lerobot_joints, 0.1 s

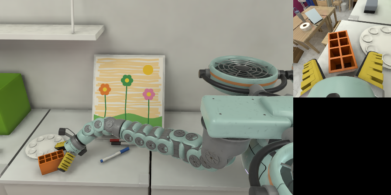R joints 45 28 -11 2 44 -19 116, 846 -157 35, 75 33 -57, 43 -90 4, 87. Torso joints 688. Camera 461 531 723, 2 -87 -49, -100 -3 0
{"j1.pos": 44.5, "j2.pos": 27.9, "j3.pos": -10.5, "j4.pos": 1.8, "j5.pos": 43.5, "j6.pos": -19.0, "j7.pos": 116.0, "grip.pos": 100, "t1.pos": 688.1}

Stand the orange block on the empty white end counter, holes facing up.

{"j1.pos": 44.6, "j2.pos": 27.9, "j3.pos": -10.5, "j4.pos": 1.8, "j5.pos": 43.5, "j6.pos": -19.0, "j7.pos": 116.0, "grip.pos": 54, "t1.pos": 688.1}
